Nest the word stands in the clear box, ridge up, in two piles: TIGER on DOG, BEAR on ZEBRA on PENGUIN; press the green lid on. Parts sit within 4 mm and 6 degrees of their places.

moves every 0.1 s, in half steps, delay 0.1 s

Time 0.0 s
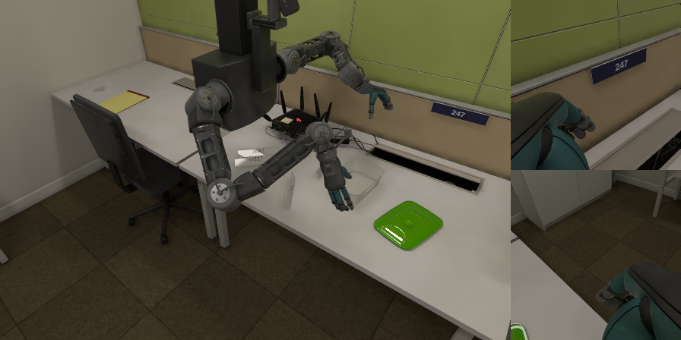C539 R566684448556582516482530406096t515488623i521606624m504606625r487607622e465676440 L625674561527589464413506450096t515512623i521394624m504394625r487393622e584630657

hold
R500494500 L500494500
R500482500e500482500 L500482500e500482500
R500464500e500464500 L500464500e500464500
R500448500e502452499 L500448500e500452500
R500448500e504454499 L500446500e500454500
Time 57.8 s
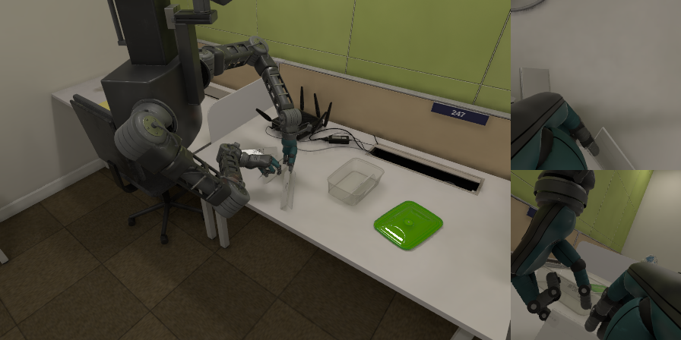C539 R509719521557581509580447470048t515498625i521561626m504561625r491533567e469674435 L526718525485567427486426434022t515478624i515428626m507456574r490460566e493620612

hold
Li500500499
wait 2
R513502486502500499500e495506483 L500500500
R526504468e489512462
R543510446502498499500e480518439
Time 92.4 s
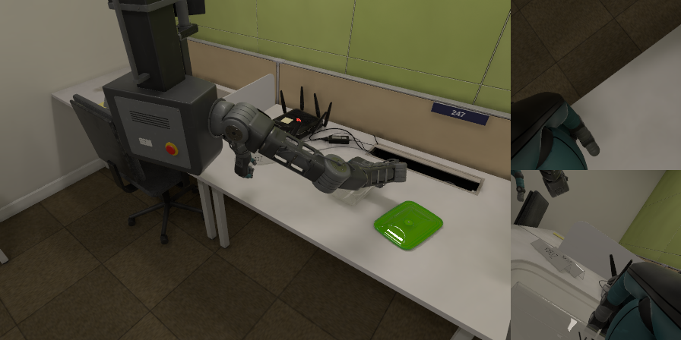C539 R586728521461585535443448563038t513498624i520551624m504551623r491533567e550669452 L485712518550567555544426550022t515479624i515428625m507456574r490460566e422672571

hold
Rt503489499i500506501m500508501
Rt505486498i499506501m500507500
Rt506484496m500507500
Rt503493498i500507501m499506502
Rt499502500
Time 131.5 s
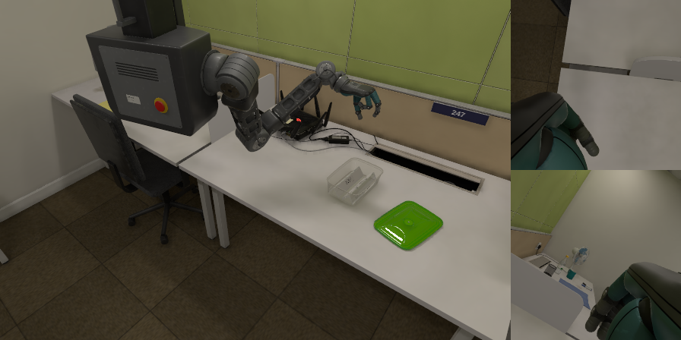C539 R596647509541585467561448441047t511498624i521561625m504561625r491533567e488664509 L457653581574567502567426502022t515479624i515428625m507456574r490460566e354599606

B505499469
B507499463
B508498458
B509498453
B510499448
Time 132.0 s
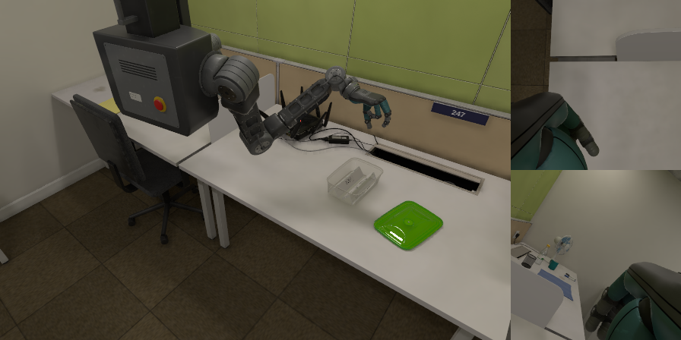C539 R600647487536585462553448433047t511498624i521561625m504561625r491533567e493664501 L472653578574567492566426492022t515479624i515428625m507456574r490460566e374599618

B511500443
B513499438
B514499434
B516501430
B517502426
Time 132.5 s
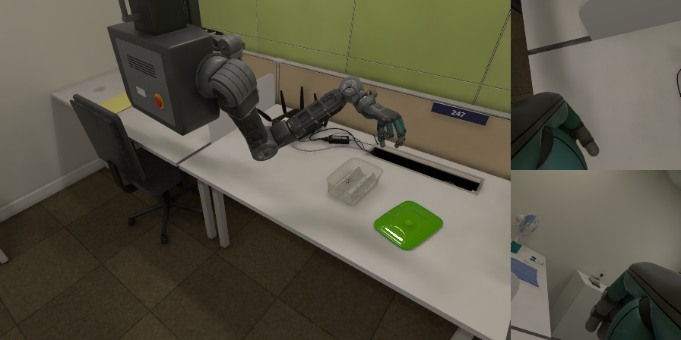C539 R599647454527585455537448423047t511498624i521561625m504561625r491533567e497664491 L493653570570567476563425478022t515479624i515428625m507456574r490460566e407599630

B519502423
B521503420
B522505417
B523507414
B523509411
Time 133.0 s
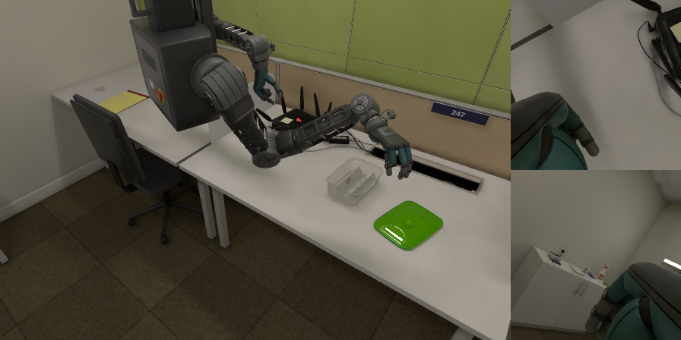C539 R587647416513585449514448416047t511498624i521561625m504561625r491533567e499664480 L517653557561567457555426462022t515479624i515428625m507456574r490460566e451599639

B524510410
B524512408
B524514407
B523516406
B522517406
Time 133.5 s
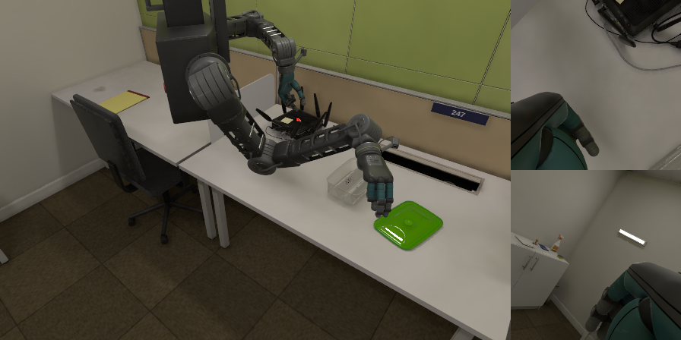C539 R563647386498585448490448415047t511498624i521561625m504561625r491533567e498664473 L537653541546567442541426448022t515479624i515428625m507456574r490460566e491599638

B521519406
B520520406
B518521407
B516522408
B514522409
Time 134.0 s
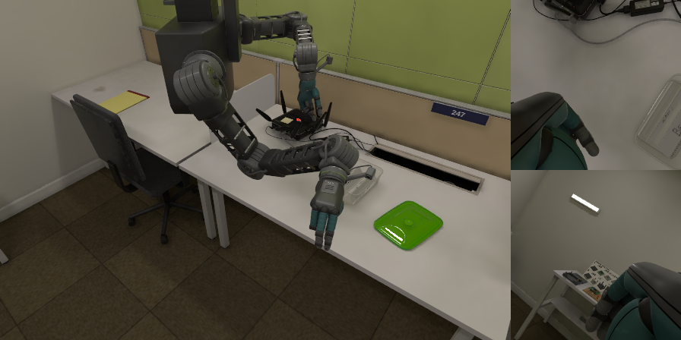C539 R520647363480585452460448424047t511498624i521561625m504561625r491533567e489664467 L550653518523567429520426436022t515479624i515428625m507456574r490460566e546599623

B513522410
B511522413
B509522415
B507520418
B505519421
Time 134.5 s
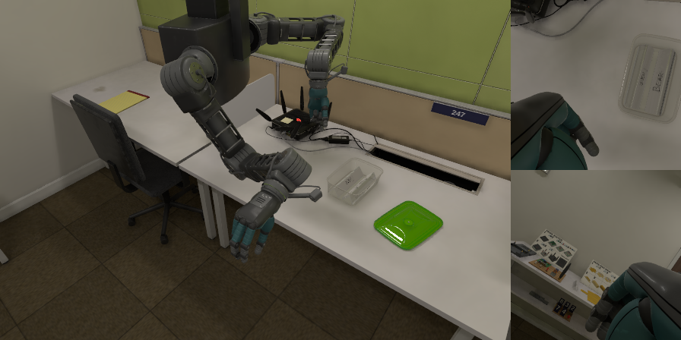C539 R476648360466585460440448440047t511498624i521561625m504561625r491533567e477664468 L550653498500567426500426433022t515479624i515428625m507456574r490460566e578599599

B504518425
B503517428
B502515432
B500514436
B500512440
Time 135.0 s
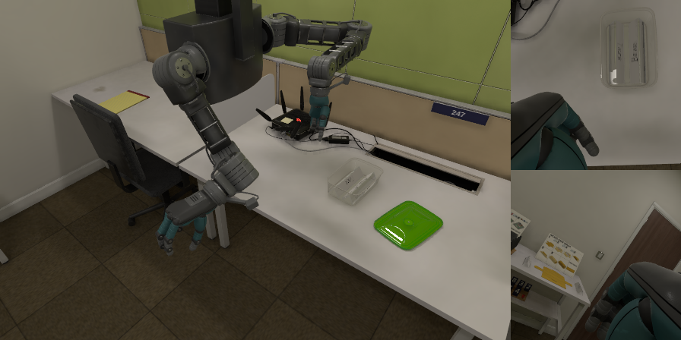C539 R438647367457585469427448456047t511498624i521561625m504561625r491533567e465664472 L544653483482567428484426435022t515479624i515428625m507456574r490460566e596599575

B500511445
B500509450
B499508456
B499507461
B499506466
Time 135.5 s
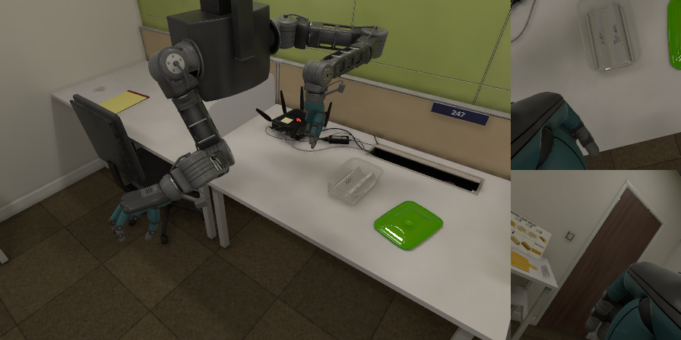C539 R412647378453585477421448469047t511498624i521561625m504561625r491533567e457664476 L536653474470567432473426439022t515479624i515428625m507456574r490460566e602599556

B499504471
B499503477
B499502483
B499502489
hold
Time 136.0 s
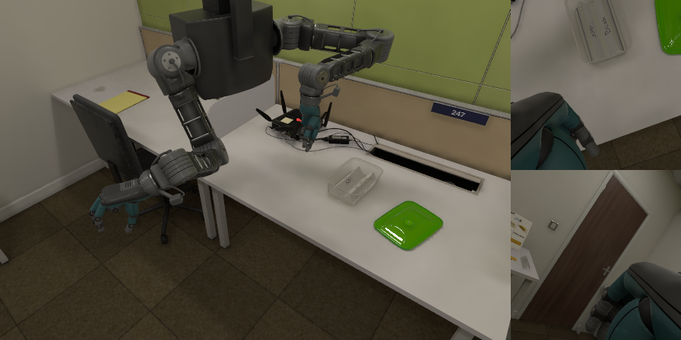C539 R400647384451585481418448475047t511498624i521561625m504561625r491533567e452664479 L531653471465567434469426441022t515479624i515428625m507456574r490460566e604599547

hold
hold
hold
hold
Lt502499500i500497501
Lt523488499i500488501m499501510r500501504
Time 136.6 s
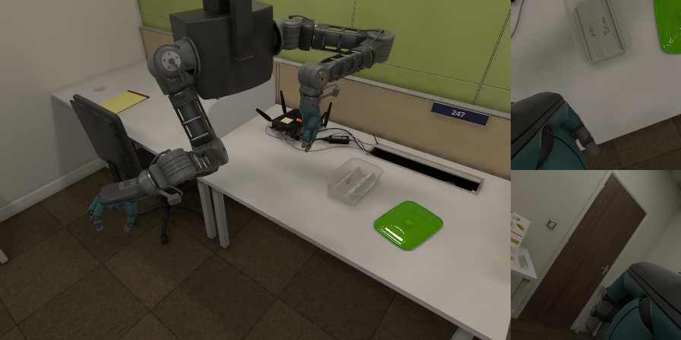C539 R400647384451585481418448476047t511498624i521561625m504561625r491533567e452664479 L531653471465567434469426441022t515479624i515428625m507456574r490460566e604599547

Lt546468489i501458493m497481539r499496527
Lt549449472i507442480m496432549r496461552
Lt527438458i509449475m496400522r493408535
Lt496445459i509470479m501410487r494402503
Lt487467474i506488490m502452475r496434479
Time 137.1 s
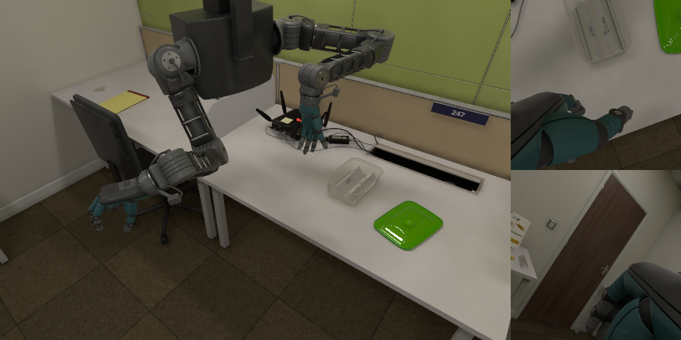C539 R400647384451585481418448476047t511498624i521561625m504561625r491533567e452664479 L531653471465567434469426441033t569411585i523363603m502363616r483379615e604599547

Lt491488491m502485487r499481488
Lt500504504i496516514m500512509r500499500
Lt496518511i491547528m499559522r501531518
Lt485532513i492578525m501597497r505580509
Lt472542504i496576510m502587461r507595470
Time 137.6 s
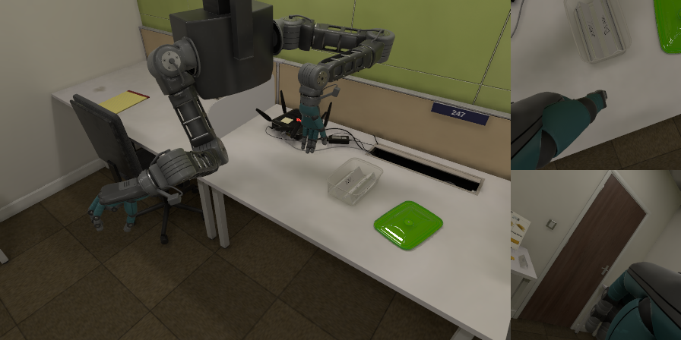C539 R400647384451585481418448476047t511498624i521561625m504561625r491533567e452664479 L531653471465567434469426441000t553415587i517402626m504408624r484395619e604599547

Lt470539494i500549499m502548454r506566451
Lt478527492i501518496
Lt490512495i501505498
Lt495503498m500501495r500501494
Rt503501501i500503501 Lt498502499r500499495
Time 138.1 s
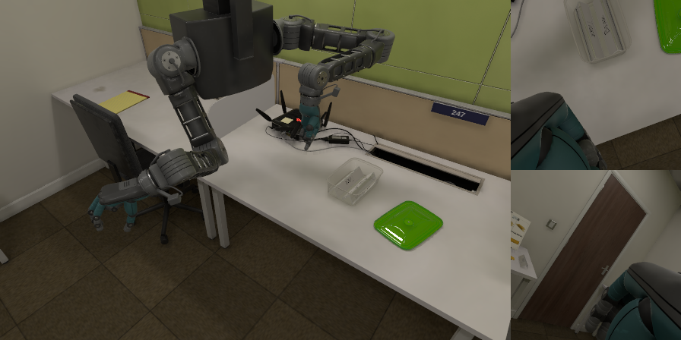C539 R400647384451585481418448476047t511498624i521561625m504561625r491533567e452664479 L531653471465567434469426441000t524455581i517452625m506456578r490461570e604599547

Rt525514502i501515503m500511503r500500505 Li500499500r500499496
Rt552541493i503551495m499538505r499505526
Rt557566474i505570479m500566495r495547553 Lt499499499i500498501
Rt531579456i504560472m500572480r492594537 Li499498501
Rt497568457i503534476m501549478r493600505 Lt499499500
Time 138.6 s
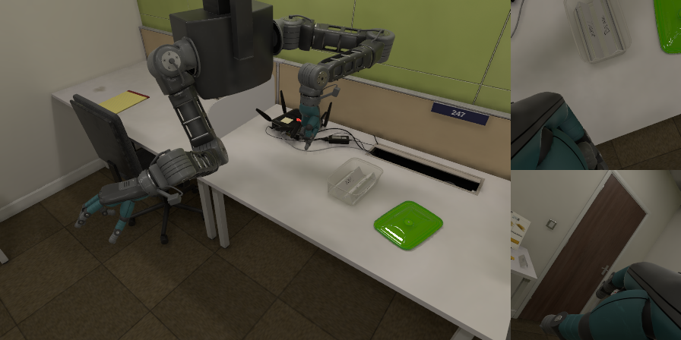C539 R400647384451585481418448476051t575561603i526629610m504625624r486576621e452664479 L531653471465567434469426441000t522456580i518453624m506457575r490460566e604599547

Rt484541472i501513488m501523484r497563483 Lt499500500
Rt490515489i500503498 Lt499500500
Rt495498503i495486514m500486509r500499501
Rt493483512i490454528m499442518r502464516
Rt482469513i491423526m500406492r505418502
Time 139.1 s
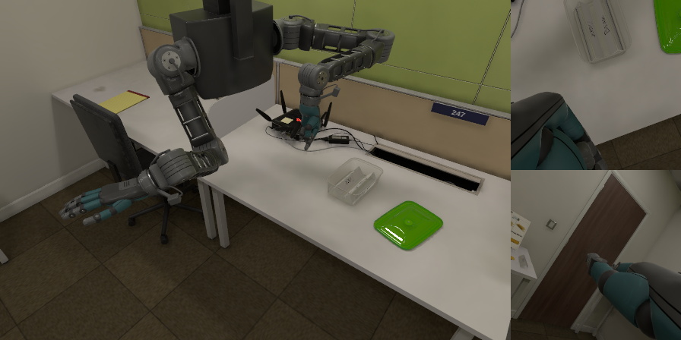C539 R400647384451585481418448476016t559595582i521626614m504627621r483628611e452664479 L531653471465567434469426441000t521456580i517452625m506457575r490460566e604599547

Rt471458504i495428512m502417458r506412467
Rt470462494m504455453r505442450
hold
Rt489486497i500495499m500497492
Rt496494499i501496499m500500495r500499494
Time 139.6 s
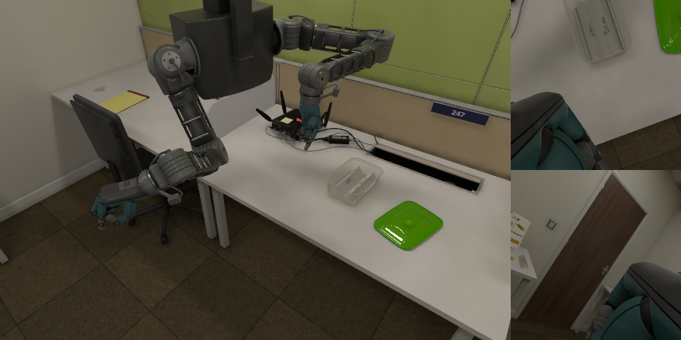C539 R400647384451585481418448476000t524548582i516554626m506543578r490540571e452664479 L531653471465567434469426441000t521456580i517452625m506457575r490460566e604599547

R507500504498496499500t497497498i501496499r500501495e493506510 L506500500503496503500
R529500513490484493500i501496499e474520532 L521498500513484509500
R556502521480468487500i500496499e449534562 L542496502525470516500
R582502531472452483500e424544590 L563496503536456525500
R600502538467442478500i500499500e394542603 L576496503542446530500
